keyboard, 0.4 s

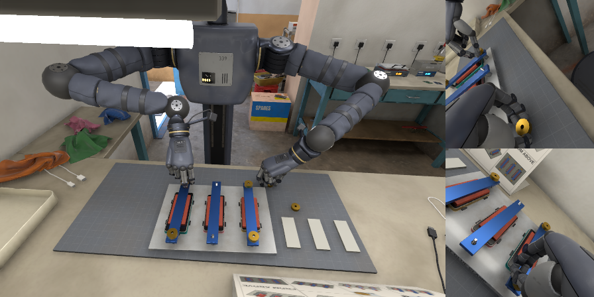R -96 467 462, 2 100 -1, 15 -2 -99, 0, tips 19 47 119, 23 55 124, 5 60 125, -10 41 57, -22 41 51. L 171 510 498, -1 100 0, 100 1 -4, 18, tips 14 -29 124, 24 -61 126, 6 -61 125, -10 -42 56, -22 -42 51. Base. Camera 533, 1 60 80, 100 -2 0

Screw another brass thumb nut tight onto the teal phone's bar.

R> e2 thumb 0 3 -2 index 0 -3 -1 middle 0 -2 -1 ring 0 1 -1 L> x15
